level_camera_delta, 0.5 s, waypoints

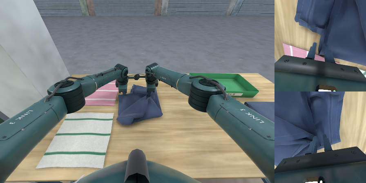R 80 502 555, -1 97 25, 1 -25 97, 20. L -85 507 555, 0 97 25, -1 25 -97, 26. Base. Head 0 42. Camera 1347, 0 67 74, 100 0 0

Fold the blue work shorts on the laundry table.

R500496519512500501500 L500495520512500500500 B500500500
